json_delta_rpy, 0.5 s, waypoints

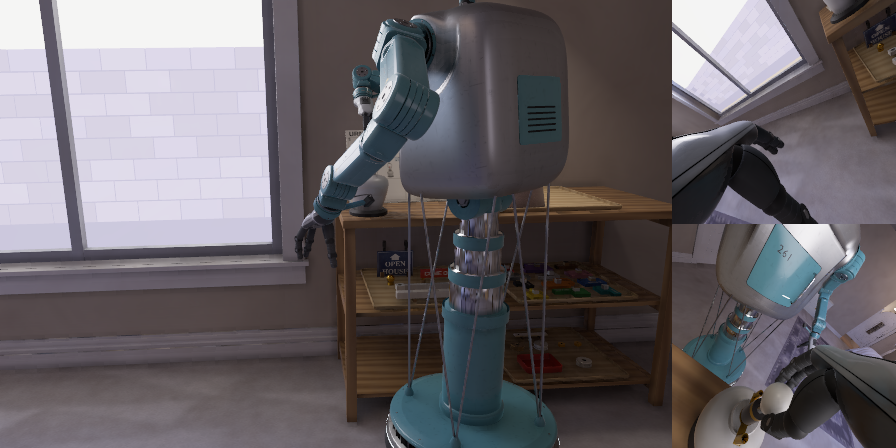R 493 -70 993, 0 0 -100, -76 65 0, 39, tips 15 17 125, 24 71 126, 6 71 126. L 191 375 739, 0 0 -100, -100 0 0, 96, tips 15 12 123, 21 -106 124, 4 -106 125. Base. Camera -783 1109 1097, 76 -62 -22, -63 -77 -2

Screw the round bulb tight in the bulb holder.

{"right": {"position": {"x": 0.4, "y": 0.3, "z": 0.3}, "rotation": {"roll": 0.0, "pitch": 0.0, "yaw": -7.8}, "grip": 0.22, "thumb": {"thumb_x": 1.1, "thumb_y": 16.1, "thumb_z": -2.5}, "index": {"index_x": -1.4, "index_y": -7.1, "index_z": -1.3}, "middle": {"middle_x": 0.0, "middle_y": -8.6, "middle_z": -2.6}}, "left": {"position": {"x": 0.1, "y": -0.1, "z": 0.0}}, "base": {"forward": 0.1, "left": 0.1, "turn_left": 0.0}}
